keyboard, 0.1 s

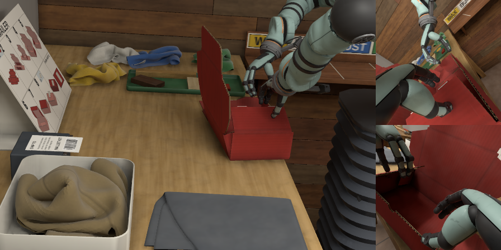R 244 543 1506, 16 89 -43, -90 -4 -42, 39, tips 12 14 104, 17 65 105, 3 65 105. L 247 531 1342, -6 97 21, 29 22 -93, 46, tips 14 -24 104, 18 -83 105, 3 -83 105. Base. Camera 645, 3 40 92, 100 -7 0

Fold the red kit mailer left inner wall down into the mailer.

R> a5 r1 w2 q4 j2 L> x1
